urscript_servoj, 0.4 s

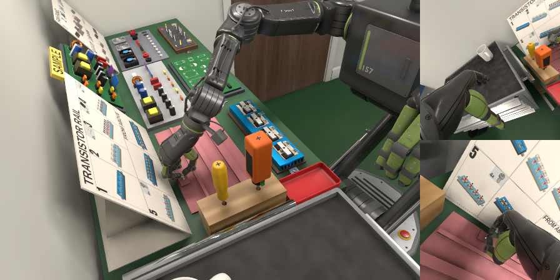R joints 100 17 -112 64 74 -56 63, 673 -103 822, 0 0 -100, 99 -10 0, 0, tips 17 35 106, 19 54 108, 7 44 67, -9 41 60, -21 40 54. L joints 102 50 -46 98 76 -115 38, 458 289 1124, 0 0 -100, -100 0 0, 96, tips 15 12 123, 21 -106 124, 4 -106 125, -13 -107 122, -28 -104 102. Torso joints 275. Base. Camera 814 425 1431, -30 -67 -68, -87 49 -10
servoj([1.7444, 0.2913, -1.9624, 1.1228, 1.2897, -0.9754, 1.1080]) # right
rq_move(255) # right
set_thumb([0.017, 0.035, 0.106]) # right
set_index([0.019, 0.054, 0.108]) # right
set_middle([0.007, 0.044, 0.067]) # right
set_ring([-0.009, 0.041, 0.060]) # right
set_little([-0.021, 0.040, 0.054]) # right
servoj([1.7815, 0.8773, -0.8090, 1.7065, 1.3327, -2.0088, 0.6716]) # left
rq_move(0) # left
set_thumb([0.015, 0.012, 0.123]) # left
set_index([0.021, -0.106, 0.124]) # left
set_middle([0.004, -0.106, 0.125]) # left
set_ring([-0.013, -0.107, 0.122]) # left
set_little([-0.028, -0.104, 0.102]) # left
set_torso([0.275])
set_base([0.000, 0.000, 0.0000])

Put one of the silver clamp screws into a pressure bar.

servoj([1.8023, 0.3175, -1.9360, 1.1939, 1.3037, -1.0366, 1.1199]) # right
set_thumb([0.017, 0.038, 0.105]) # right
set_index([0.019, 0.051, 0.106]) # right
set_ring([-0.010, 0.041, 0.059]) # right
servoj([1.7818, 0.8776, -0.8086, 1.7074, 1.3332, -2.0092, 0.6722]) # left
set_base([0.000, 0.000, -0.0001])
